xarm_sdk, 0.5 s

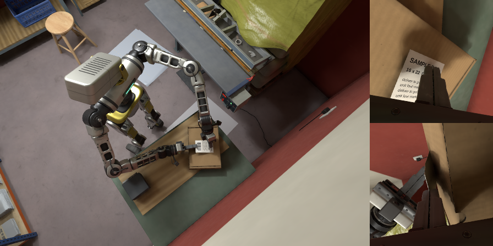R 531 -46 926, 77 63 -10, -8 -5 -100, 0. L 613 2 929, 41 -34 -85, 65 -54 53, 0. Base. Camera 616 -339 2233, -15 29 -95, 88 47 0
right.set_servo_cartesian([531.1, -46.2, 925.5, -95.5, 1.0, -50.5])
right.set_gripper_position(0)
left.set_servo_cartesian([612.7, 1.9, 929.5, 147.7, 0.1, 50.2])
left.set_gripper_position(0)
base.move(0.0, 0.0, 0.0)

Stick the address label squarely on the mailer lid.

right.set_servo_cartesian([531.0, -46.2, 925.5, -95.5, 1.0, -50.5])
left.set_servo_cartesian([612.8, 3.5, 917.2, 147.7, 0.1, 50.2])
left.set_gripper_position(38)
